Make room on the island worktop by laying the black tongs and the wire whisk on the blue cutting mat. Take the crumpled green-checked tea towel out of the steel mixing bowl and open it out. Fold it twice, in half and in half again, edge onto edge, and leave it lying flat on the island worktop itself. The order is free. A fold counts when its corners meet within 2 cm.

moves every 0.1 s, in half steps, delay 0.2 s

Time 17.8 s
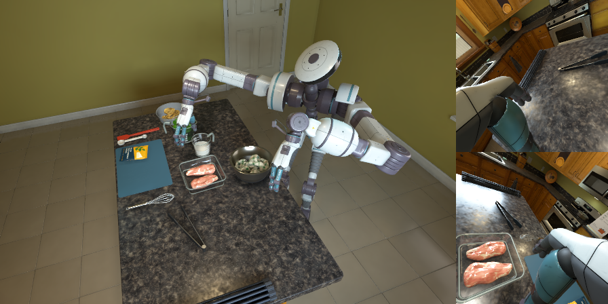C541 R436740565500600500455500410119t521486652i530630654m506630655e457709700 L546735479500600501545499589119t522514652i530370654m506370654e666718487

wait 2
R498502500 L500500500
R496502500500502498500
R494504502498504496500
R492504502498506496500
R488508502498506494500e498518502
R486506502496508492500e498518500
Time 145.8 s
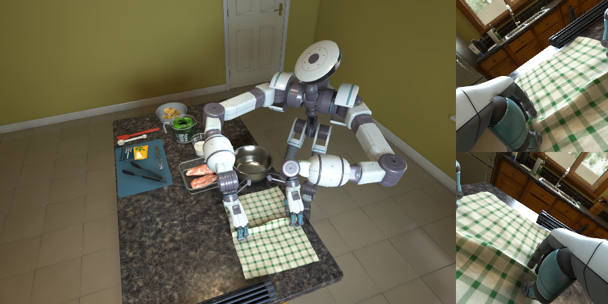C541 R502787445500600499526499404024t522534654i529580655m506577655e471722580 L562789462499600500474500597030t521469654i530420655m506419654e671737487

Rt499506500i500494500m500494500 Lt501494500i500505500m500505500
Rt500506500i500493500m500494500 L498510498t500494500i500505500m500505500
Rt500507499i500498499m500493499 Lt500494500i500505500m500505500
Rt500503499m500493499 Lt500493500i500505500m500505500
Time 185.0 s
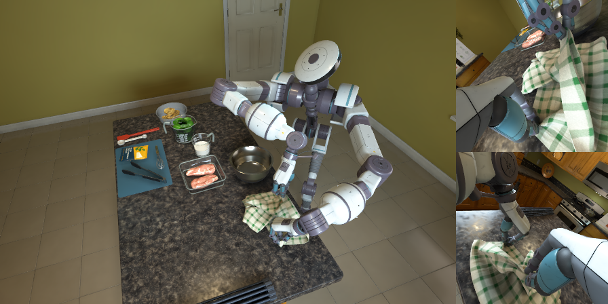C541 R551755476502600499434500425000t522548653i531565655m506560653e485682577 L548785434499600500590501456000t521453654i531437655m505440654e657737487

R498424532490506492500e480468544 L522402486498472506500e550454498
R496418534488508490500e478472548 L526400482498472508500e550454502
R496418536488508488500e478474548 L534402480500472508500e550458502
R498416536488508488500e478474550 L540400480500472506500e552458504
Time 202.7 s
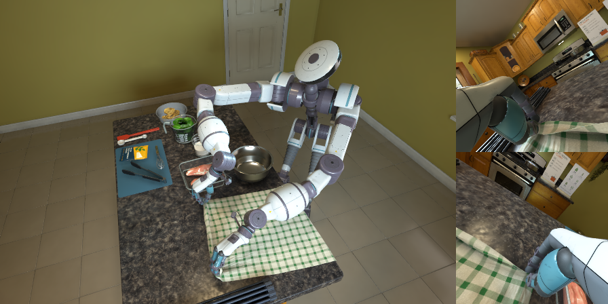C541 R458783489500600500402500480018t521540653i530578655m506577654e459706604 L477785399461581456554559561017t521461652i531423654m506423654e609747500

Ri500502500m500503500
Rt500501500 Lt500499500i500501500
R490500498500500504500i500499500 L490500498496500504500
R476500494498500508500 L476500496488500510500
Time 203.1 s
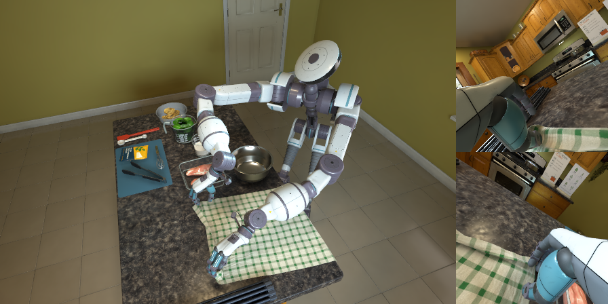C541 R458783489500600500402500480037t521529654i530586655m506586654e459706604 L477785399461581456554559561037t521471653i530414654m506414654e609747500

R468500492498500510500 L466500496484500514500
R464500492498500510500 L462494494482500516500
R468490494498500510500 L472482496486500512500
R478470498498500508500 L490458500
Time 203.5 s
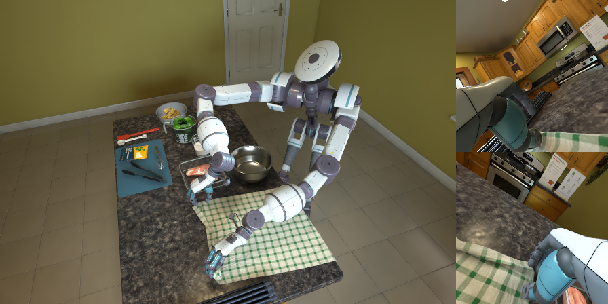C541 R453783487494600499402494480036t521530653i530586655m506586654e459707604 L472784398456574450549567556035t521470653i530414654m506414654e602753505

R488448498e502474508 L508436500498500500500
R500434500e504468506 L520428502502500498500e544456466
R512434500t500497500i500503500m500503500e504470506 L530438504506502494500t500503500i500497500m500497500e556448462
R524450502t500493500i500507500m500506500e504476502 L546458504510510488500t500507500i500493500m500493500e572436454
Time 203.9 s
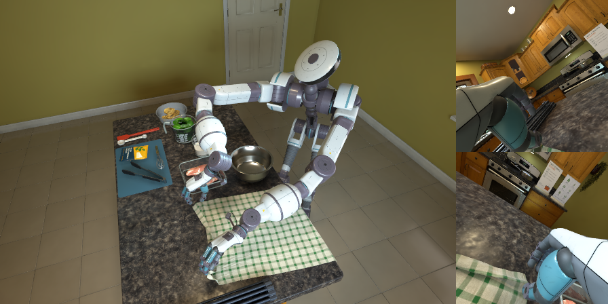C541 R449776487490599498402490480035t521530653i530586655m506586654e459702605 L470775398454571447547571553035t521470653i530414654m506414654e605749503

R534462502500500498500t500490500i500509500m500509500e506480498 L556476504512516484500t500510500i500490500m500491500e578422454
R548474502502500496500t500490500i500509500m500509500 L568486502514518482500t500510500i500491500m500491500e580416460
R560484504502500496500 L572492504516520482500e576428468
R568494508502500496500 L576496504516520482500t500503500e572448474
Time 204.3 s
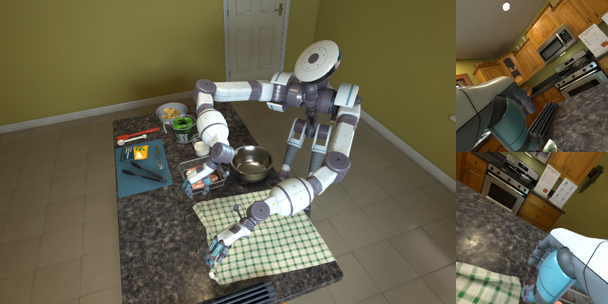C541 R454766487491600498402491480051t521522653i530594655m506594654e460698605 L480767399456577454557563553051t521478653i530406654m506406654e620735494

R574500508502500496500 L576500506516520482500e566470478
R576500506502500494500 L578500506518522480500e560482484
R582500506502500494500 L582498506518524478500
R590500508502500494500 L592498508520526476500
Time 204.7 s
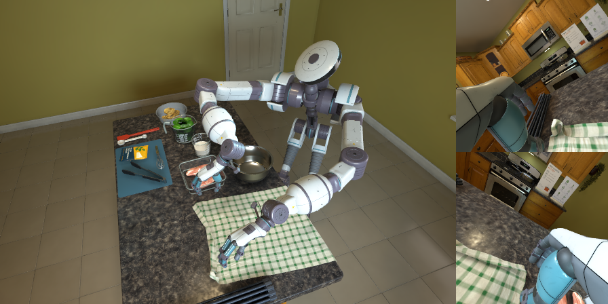C541 R469764489493600499402493480060t521518653i530598655m506598654e462696603 L496767400462587467571550550060t521482653i530402654m506402654e634728489

R600504512502500494500e518494470 L600502510520526476500
R600508512502500492500e518496470 L598508508518526476500
R596510512502500494500e518496470 L592516508516526474500
R590518514e520500466 L584524510514524474500
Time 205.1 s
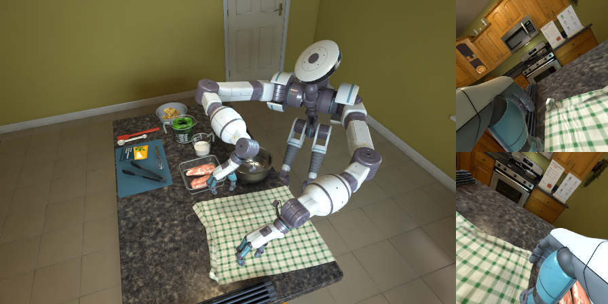C541 R488765491497600499402497480060t521518653i530598655m506598654e465695597 L515768402473595484586531541060t521482653i530402654m506402654e645728487

R584524518502500498500e520502466 L580528512512520476500
R582528518e518506468 L578534512510518476500
R580528518e520506466 L572532510510518476500
R578530518e522508464 L554528508508516480500
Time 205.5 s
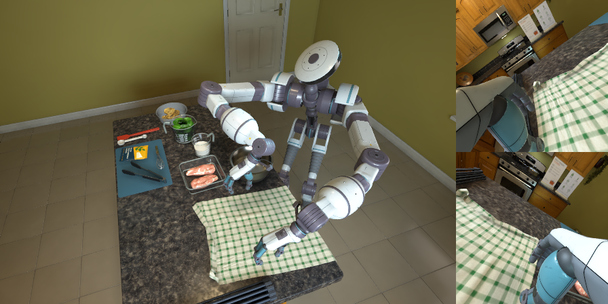C541 R509769494499600499402499480060t521518653i530598655m506598654e469696590 L536774405490599495596511527060t521482653i530402654m506402654e651728487

R570528518e522506466 L536520504506510486500
R556524514 L518512502
R540516510
R520508504
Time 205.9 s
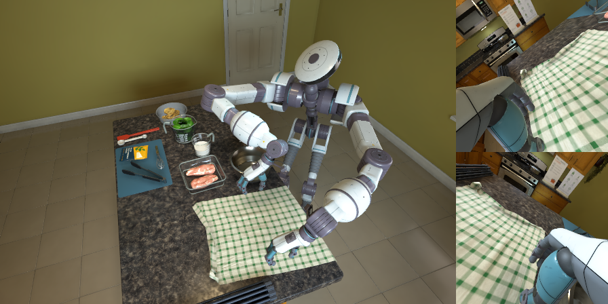C541 R523775498499600500402499480060t521518653i530598655m506598654e473697583 L544778407500600500598500520060t521482653i530402654m506402654e652728487

hold
hold
L500500500
R490504500 L494504500
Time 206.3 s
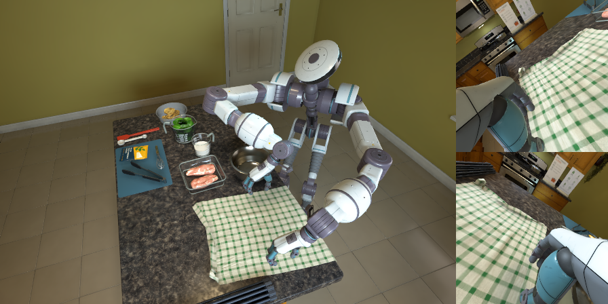C541 R527776498499600500402499480060t521518653i530598655m506598654e474698582 L545778407500600500598500520060t521482653i530402654m506402654e651728487

R474512500500500498500 L482512500
R466524502 L474526500
R468536502 L476538498
R482540500 L486544498
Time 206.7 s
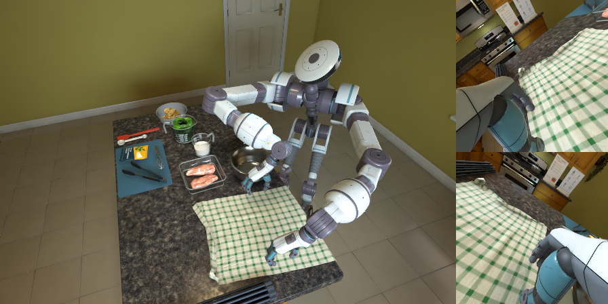C541 R522779498500600500402500480060t521518653i530598655m506598654e472700584 L542781407500600500598500520060t521482653i530402654m506402654e648729487

R494540498500498500500 L496542498
R502530500 L500532500
R500518502500500500500 L500520500
R500508502 L498508500
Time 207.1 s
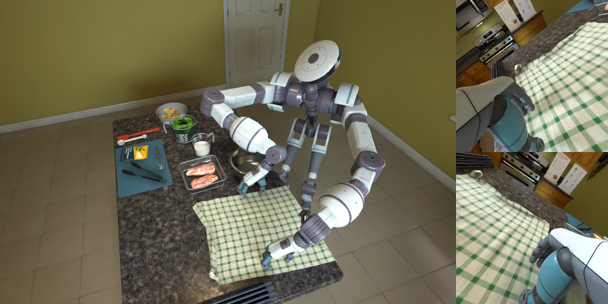C541 R520787498501600500402501479060t521518653i530598655m506598654e470705585 L540789407500600500598500520060t521482653i530402654m506402654e646734487

R500508500 L500508502
R500510500
hold
L500510498
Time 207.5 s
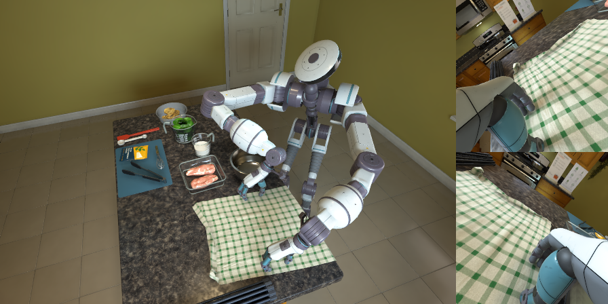C541 R520787499500600500402500480060t521518653i530598654m506598654e470705584 L540790407500600500598500520060t521482653i530402654m506402654e646734488

Ri500501500 Lm500500501
Rm500501501 Li500499500
Rt500502499i500501500 Lt501499500i501500500
Rt500506500i500496500m500497501 Lt501495500i500504500m500503500
Rt500505500i500495500m500496501 Li500505500m500505500
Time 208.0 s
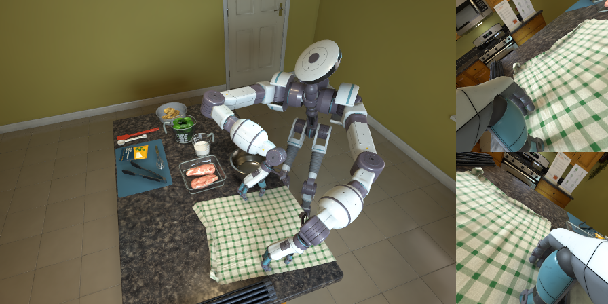C541 R520787499500600500402500480059t521519653i530598654m506598654e470705584 L540790407500600500598500520060t521482653i530402654m506402654e646734488

R500510498t500504500 Li500505500
Rt500504500i500495500m500496500 Lt500495500i500505500m500505500
R500508498i500495500m500496500 Li500505500m500505500
Rt500504500m500496500 Lt500495500i500505500m500505500
